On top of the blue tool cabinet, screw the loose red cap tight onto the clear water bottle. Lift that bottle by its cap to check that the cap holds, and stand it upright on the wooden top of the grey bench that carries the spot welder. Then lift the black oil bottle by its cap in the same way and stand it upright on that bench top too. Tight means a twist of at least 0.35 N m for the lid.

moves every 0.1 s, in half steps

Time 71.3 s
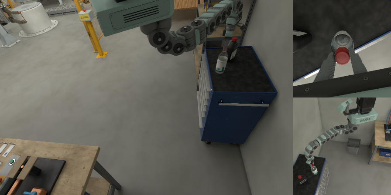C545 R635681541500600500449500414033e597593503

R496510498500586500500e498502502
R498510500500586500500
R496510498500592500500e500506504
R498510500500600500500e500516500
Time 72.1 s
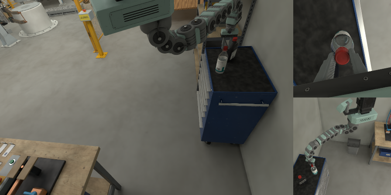C545 R635681540500600500404500527033e597591503

R496516498500588500500e498510498
R498516498500588500500e500518496
R494518497500588500500e498512496
R496518498500588500500e500500504
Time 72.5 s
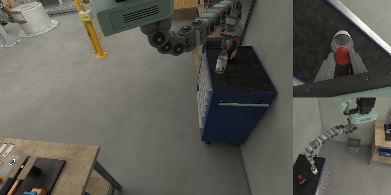C545 R635682541500600500439500579033e597593502

R496520498500590502500e502508500
R496520498502592500500e500508498
R496522498502590500500
R496522498500588500500e500520496
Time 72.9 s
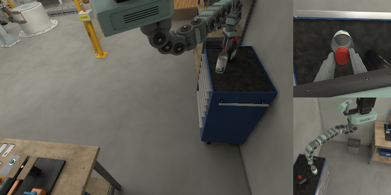C545 R635682541500600500499500600033e597591503

R494524497500588502500e502522498
R494524495502586500500
R494526495500588500500
R492526495500594502500e501520494
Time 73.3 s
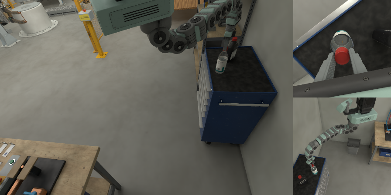C545 R635682541501600500559500581034e597589504

R492526495500598502500
R496504496500500500500e500500500
hold
hold
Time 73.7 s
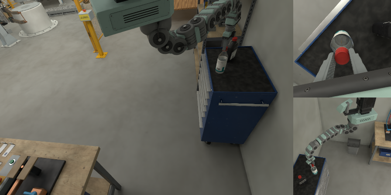C545 R634682541501600500566499575033e596589504

hold
hold
R496514498498500502500
R494520497498506504500e504542498
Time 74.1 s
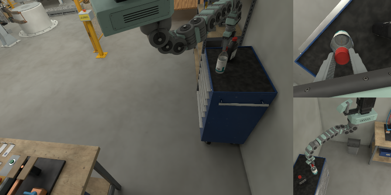C545 R635682541501600500566500575033e597590504

R492524495498530504500
R492526495500558502500e502522498
R492528495500574502500
R492528495500580502500e500520500
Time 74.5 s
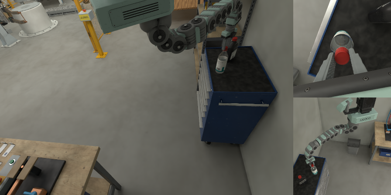C545 R635682541500600500590500543034e597592504

R490528495500584502500e500522500
R494506495500496500500e500498500
R496504498500482500500e500502500
hold
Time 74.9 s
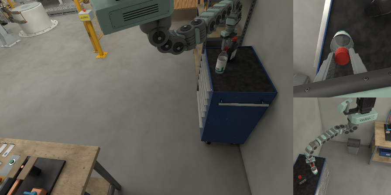C545 R634682541500600500595500530034e597592503

hold
hold
R498514496500514500500e500520498
R498524496498532500500
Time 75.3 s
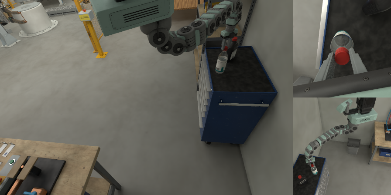C545 R635682541500600500597500523033e597594503

R497526494498560500500
R493526493500578500500
R493518493500562500500
R494512497498534502500
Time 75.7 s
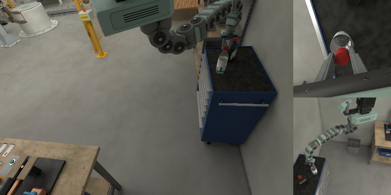C545 R635683540501600500598499481034e597590504

R494510499500514502500e503542492
Re501544488
hold
hold
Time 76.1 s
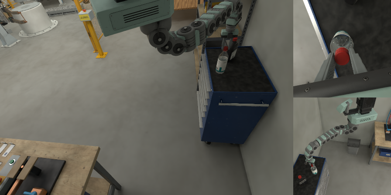C545 R635682540500600499597500477034e597594503

hold
R498492500
R500472498
R502442498
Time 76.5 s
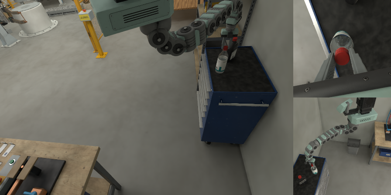C545 R635679540500600500597500477034e597593502

R504426500e500464496
R502430500
R502448502
R500470500
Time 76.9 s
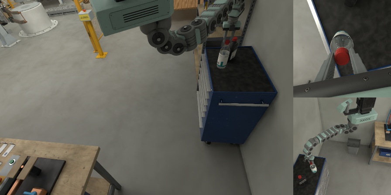C545 R635667540500600500597500477034e597586501

hold
R502496500
hold
hold
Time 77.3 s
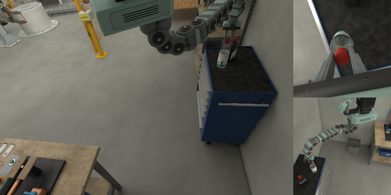C545 R635667540500600500597500477034e597585501

hold
hold
hold
B498500497
